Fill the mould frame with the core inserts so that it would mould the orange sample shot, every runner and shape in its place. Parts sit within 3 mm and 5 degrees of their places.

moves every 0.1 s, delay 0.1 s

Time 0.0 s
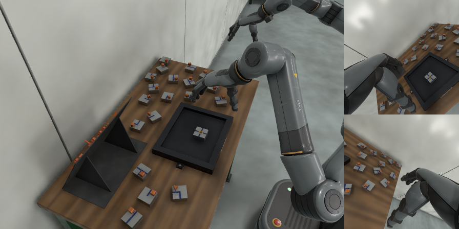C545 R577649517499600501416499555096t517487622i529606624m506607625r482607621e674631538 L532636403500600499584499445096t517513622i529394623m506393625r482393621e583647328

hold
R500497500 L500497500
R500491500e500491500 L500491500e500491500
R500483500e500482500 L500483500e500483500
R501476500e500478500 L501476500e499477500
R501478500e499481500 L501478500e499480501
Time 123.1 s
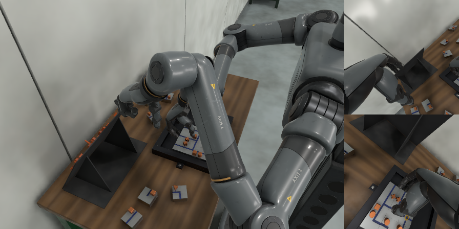C545 R510679418534592483416538539049t517512624i526577624m506578624r487540567e564631497 L481630374500600500580500440070t517497624i527411625m506410625r487459567e547643307

R524467554500504502500 L525560492500526500500t500496500i500504500m500505500
R525467555500504503500i500501500e534487548 L525561492499526500500t500497500m500502500
R526470557500504503500i500501500m500501500 L525562490499527499500t500488499i500507500m500507499r500500498
R526473558501504503500 L525561488499527499500t500499500i500501500m500501500r500501500
R525476558501503503500 L523557490500526500500r500500501
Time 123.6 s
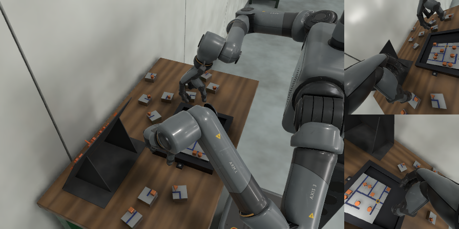C545 R523662447527594480417533545052t517512624i527581625m506581624r487540567e584626522 L494662369500600499542500409050t517485623i527419625m506419624r487459566e570660307

R524476559501503503500 L521555491500524500500
R525479560502503503500 L517552492500519500500
R526483559502502503500 L513547494499514500500
R522489550502501502500 L507532497499508500500
R516493538502501501500e541498507 L503516499500503500500
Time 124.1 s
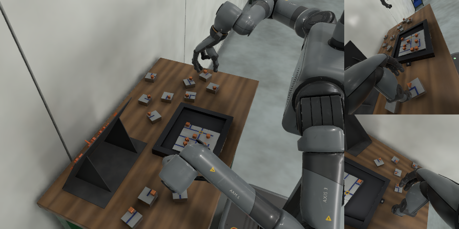C545 R536651478519596481417526550053t517512624i527581625m506581624r487540567e615617537 L503690365500600499508499400056t517489624i527417625m506417625r487459567e581662308

R512495532502500501500e526529499 L501509499500501500500
R513496534502500502500e524552493 L500508499
R518496546502500503500e535549490
R524497558503499503500e549527491
R525499564505497504500e554512490
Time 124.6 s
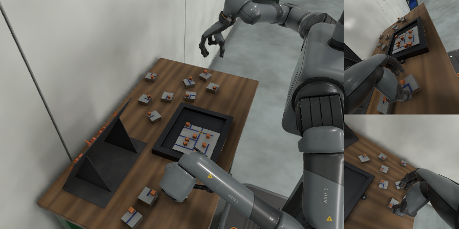C545 R544649499515598483416521550053t517512624i527581625m506581624r487540567e635635534 L503694365499600500506500400056t517489624i527417625m506417625r487459567e583663308

R524501565505496504500
R523504563505494504500
R524507562505492505500
R527509561505490505500
R529510558505489505500
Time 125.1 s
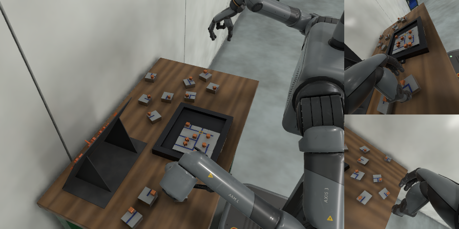C545 R557651533507599492409510541053t517512624i527581625m506581624r487540567e658643525 L503694365499600500506500400056t517489624i527417625m506417625r487459567e583663308

R526510553505489505500
R521509545505489504500
R514507531504491503500
R509504518502494502500
R504501508
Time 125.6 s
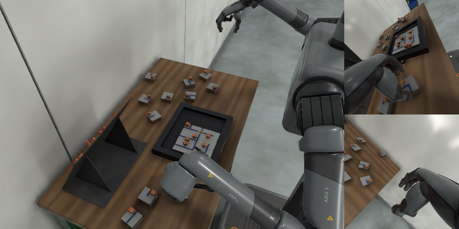C545 R568655557499600500403499524053t517512624i527581625m506581624r487540567e664649519 L503694365499600499506499400056t517489624i527417625m506417625r487459567e583663308

hold
hold
hold
hold
L501512499
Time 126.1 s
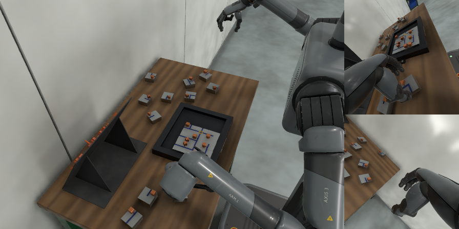C545 R568655558499600500403499523053t517512624i527581625m506581624r487540567e664649519 L503694365499600499506499400056t517489624i527417625m506417625r487459567e583663308

L502523499
L502522499
L501514500
L500507501
hold
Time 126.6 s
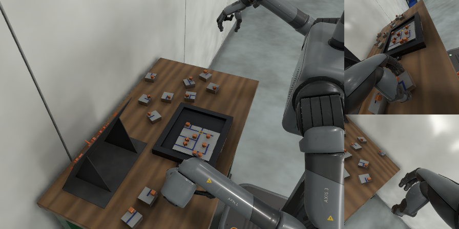C545 R568655558499600500403499523053t517512624i527581625m506581624r487540567e664649519 L504703365499600499506500400056t517489624i527417625m506417625r487459567e585664309

L500500500
hold
Lt500498500i500503500m500503500
Lt500495500i500505500m500505500
Lm500505500
Lt500496500i500505500m500505500
Lt500496500i500505500m500505500
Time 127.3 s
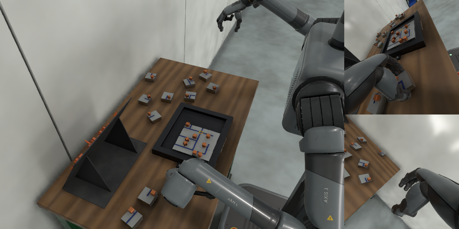C545 R568655558499600500403499523053t517512624i527581625m506581624r487540567e664649519 L504703365499600499506499400047t517486624i526422625m506422625r487459567e585664309

Lt500501500i500505500m500505500
Lt500493499m500503499r500500499
Lt501477495i499510498m500510497r500500497
Lt503461489i499517496m500516494
Lt504459486i499519495m500518493r500500497
Lt505458486i498522495m500521493r500500497
